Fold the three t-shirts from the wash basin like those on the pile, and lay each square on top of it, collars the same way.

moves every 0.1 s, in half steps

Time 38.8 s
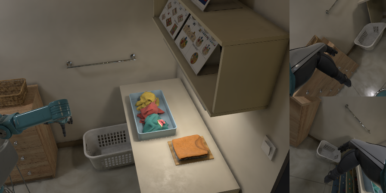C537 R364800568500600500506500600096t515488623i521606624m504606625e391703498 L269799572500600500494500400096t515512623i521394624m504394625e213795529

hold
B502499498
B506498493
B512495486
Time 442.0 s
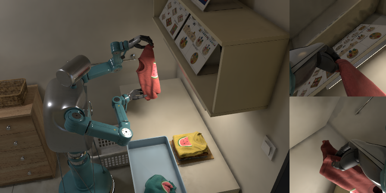C537 R493779627600500502498500600010t515534624i521557626m504560625e460787533 L504688634591541502459591500003t513459623i521441625m504440625e438747679

R500498504t500504500i500494500m500495500
Rt500505500i500493499m500495500
Ri500493498m500495500
Rt500506500m500495500
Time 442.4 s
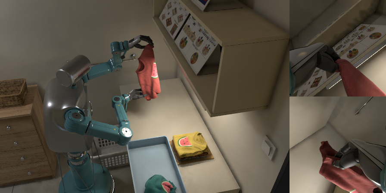C537 R493778628600500502498500600002t515536625i521552626m504554626e460786534 L504688634591541502459591500003t513459623i521441625m504440625e438747679

Rt500503499m500494499
Ri500498500m500494500
Rt500510498i500496499m500498499
Rt501516495i499492497m500497498
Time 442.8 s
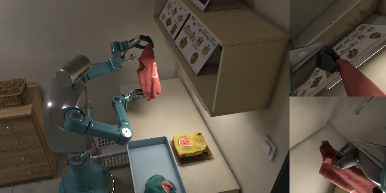C537 R493778628600500502498500600000t515535626i521551626m504550626e460786534 L504688634591541502459591500003t513459623i521441625m504440625e438747679

Rt501522492i498488495m500496496
Rt501522492i498487494m501494496
hold
hold
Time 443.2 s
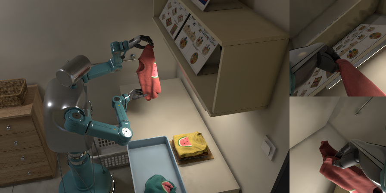C537 R493778628600500502498500600000t515537625i520552626m504551626e460786534 L504688634591541502459591500003t513459623i521441625m504440625e438747679

hold
hold
hold
hold
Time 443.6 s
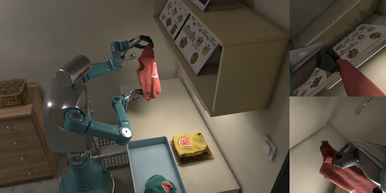C537 R493778628600500502498500600000t515538625i520553626m505552626e460786534 L504688634591541502459591500003t513459623i521441625m504440625e438747679

hold
hold
hold
R499498498503500501500
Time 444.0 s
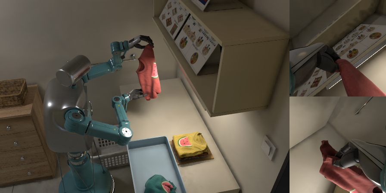C537 R493778628600500502498500600000t515538625i520553626m505552626e460786534 L504688634591541502459591500003t513459623i521441625m504440625e438747679

R500488489513502506500 L502502506498502501500
R499476481524502512500 L504506511498504501500
R499468477530504516500e497504486 L505508513500506500500
R499468477530504516500 L506508510501506502500
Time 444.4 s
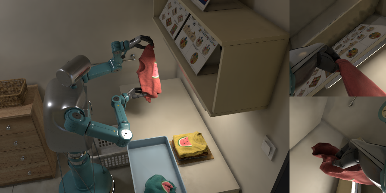C537 R493774624600509500501483599000t515538625i520552626m505552626e459788532 L504689636591542499458591501003t513459623i521441625m504440625e438748680

R499468477530504516500 L506508510499504503500
R501470476530502516500 L507508512499504503500
R499468477530504516500 L507510512501506502500
R497468477530504516500 L507510512501506502500
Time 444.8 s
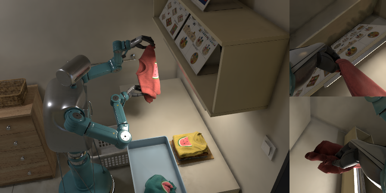C537 R493768619598521501507462592000t515538625i520552626m505552626e458790529 L506691638590543496457590502003t513459623i521441625m504440625e437750683

R499466477532504515500 L507510512498504501500
R501466476532504515500 L507512512498504501500
R502462478529504514500 L507518512499506503500
R502456478528502515500e504494500 L506522515501508504500
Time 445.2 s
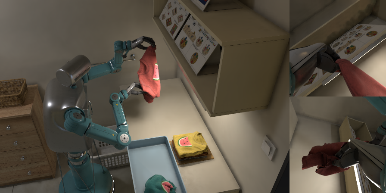C537 R493760614595531505514444582000t515538625i520552626m505552626e457792529 L507694641589544492456590503003t514459623i521441625m504440625e436753685

R502452478528502515500 L507522517501508504500
R502450478529504514500 L509524518500508506500
R501450480529504514500 L507524519500508506500
R499450481529504514500 L506526519500508504500
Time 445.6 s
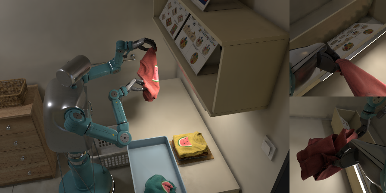C537 R493750610591539510522430568000t514538625i520552626m505552626e458791531 L509700644587548488453588506003t514459623i521441625m504440625e434756689

R498450479529502514500 L507526517500508504500e486514523
R500452478528502515500 L506524515501508504500
R502452478528504515500e509482516 L506524515502508506500
R501450480529504514500e512472508 L507526517500508506500
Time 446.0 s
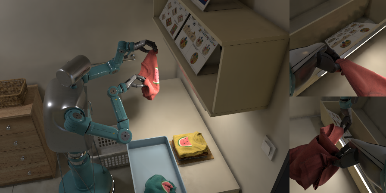C537 R493740606587546518532421552000t514538625i520552626m505552626e459788535 L510705647584551483450586510003t514459623i521441625m504440625e431759693

R501448480529504514500e516462502 L506528515500508504500
R501446482528502515500e521452498 L503532514500508504500
R506442487520502511500e522444500 L502538506502510506500
R508436493514502507500e520442507 L503544497503510507500
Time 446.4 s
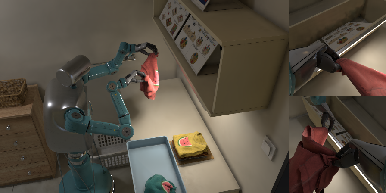C537 R493729603583550525540416537000t514538625i520552626m505552626e463779535 L511712649581554478448584514003t514459623i521441625m504440625e428763696

R507432495513502506500e518434501 L501548491503510507500
R507430497513502506500e514432503 L500552489503510507500
R507430497511502506500e510434504 L500552489503510507500
R506430498511500506500e509430501 L500554489501510508500
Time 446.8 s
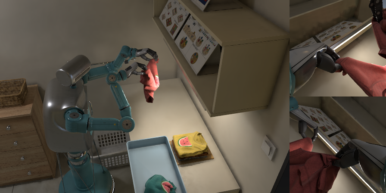C537 R495716603581552528544415530000t514538625i520552626m505552626e466765536 L511722647577558474445581519003t514459623i521441625m504440625e426768698

R506430498510500504500e505430496 L499556487501510508500
R507430497512500504500e501428491 L499556487503510507500
R506432498513500506500 L497554486503510507500
R507440497511502506500e496444500 L498554484503508507500
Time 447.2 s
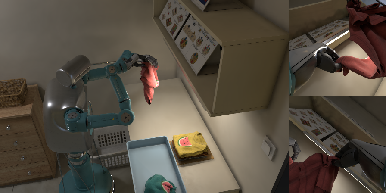C537 R496700602578553532548415522000t514538625i520552626m505552626e467751535 L510735644571563469442578525003t514459623i521441625m504440625e423774700

R506454500e495452493 L496550480
R501468497 L493546477501502502500
R499480498 L490548474
R500484500e499486496 L490544474
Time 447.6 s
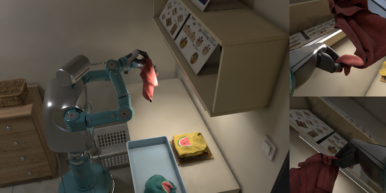C537 R497694602578553533549415521000t514538625i520552626m505552626e466743535 L508745639570564469441577526003t514459623i521442625m504440625e421780699

L493528483
R500496500 L498510494
hold
hold
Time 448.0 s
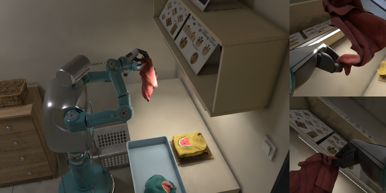C537 R496693602578553533549415521000t514538625i520552626m505552626e465742535 L508748637570564469441577526003t514459623i521442625m504440625e421783698

L500500500
hold
hold
hold
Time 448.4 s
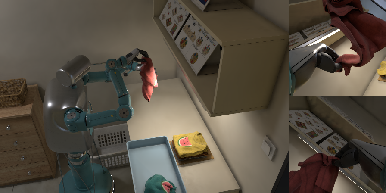C537 R497693602578553533549415521000t514538625i520552626m505552626e465742535 L508748637570564469441577526003t514459623i521442625m504440625e421782698

hold
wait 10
L497502497
L493504494t502494498i500506498m500503499
L493506494t501508501i500496500m500496500
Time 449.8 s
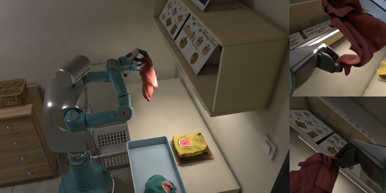C537 R497693602578553533549415521000t514538625i520552626m505552626e465742535 L507748637570564469441577526003t514459623i521441625m504440625e421783698

L493504494t501509502i500497501m500498501
L491502495t501515502i500491501m500492501
L487498499500502500500t500508501i500496501m500498501
L480492508499506498500t500508500i500493500m500494500
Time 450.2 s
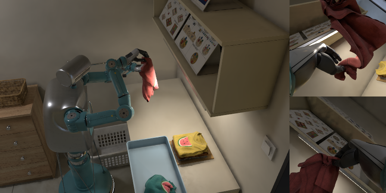C537 R497693602578553533549415521000t514538625i520552626m505552626e465742535 L506748636570564469441577526019t515470625i521436626m504435626e420784698

L470486516499512496500t500500499i500500499m500500499
L463480521499516496500t500505500i500495500m500495500
L462478524499516498500t500501500i500499500m500499500
L461474522499518498500t500507500i500493500m500493500
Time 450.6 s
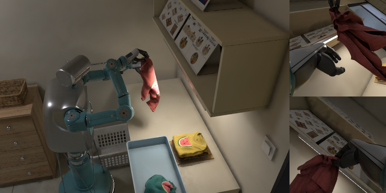C537 R496693602578553533549415521000t514538625i520552626m505552626e465742535 L499745639568563462445578530028t515474624i521432625m504432625e415782705

L461468520497518497500t500508500i500493500m500492500
L465460514497516497500t500507500i500493500
L467450505496516495500
L471444497496516495500
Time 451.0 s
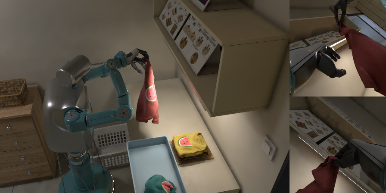C537 R496693602578553533549415521000t515538625i520552626m505552626e465742535 L491738642565560453451580535043t515482624i521425625m504424626e411777710

L471442492496516495500
L473442492496516495500
L475444491496516495500
L478446489496514495500
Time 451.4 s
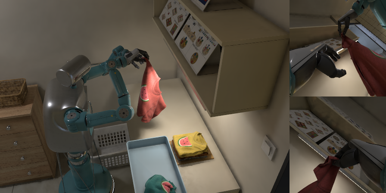C537 R497693602578553533549415521000t515538625i520552626m505552626e465742535 L484724640560556443459583538044t515483624i521424625m504423626e413772710

L481446486493510494500
L487448484493508492500
L490452485493506494500
L494470491496504495500
